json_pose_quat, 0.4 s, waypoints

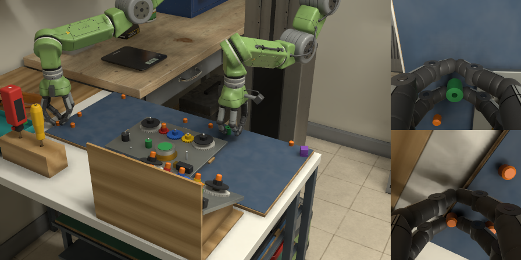R 658 -336 26, 0 0 -100, -66 75 0, 0, tips 18 -5 146, 18 6 146, -18 6 146, -18 -18 146. L 404 161 47, 0 0 -100, 99 11 0, 0, tips 18 5 146, 18 -6 146, -18 -16 147, -18 14 146. Base. Camera 1470 883 793, -67 -54 -50, -63 78 -1
{"right": {"position": [0.658, -0.336, 0.026], "rotation": [0.001, -0.353, 0.936, 0.000], "gripper": 0.000, "thumb": [0.018, -0.005, 0.146], "index": [0.018, 0.006, 0.146], "middle": [-0.018, 0.006, 0.146], "ring": [-0.018, -0.018, 0.146]}, "left": {"position": [0.404, 0.161, 0.047], "rotation": [0.000, 0.666, 0.746, -0.002], "gripper": 0.000, "thumb": [0.018, 0.005, 0.146], "index": [0.018, -0.006, 0.146], "middle": [-0.018, -0.016, 0.147], "ring": [-0.018, 0.014, 0.146]}, "base": [0.000, 0.000, 0.000]}

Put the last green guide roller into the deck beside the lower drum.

{"right": {"thumb": [0.018, 0.003, 0.141], "index": [0.018, -0.006, 0.140], "middle": [-0.018, -0.007, 0.139], "ring": [-0.018, -0.003, 0.141]}, "left": {"position": [0.442, 0.159, 0.089], "thumb": [0.018, -0.003, 0.142], "index": [0.018, 0.007, 0.140], "middle": [-0.018, -0.001, 0.141], "ring": [-0.018, -0.001, 0.141]}, "base": [0.000, 0.000, -0.001]}
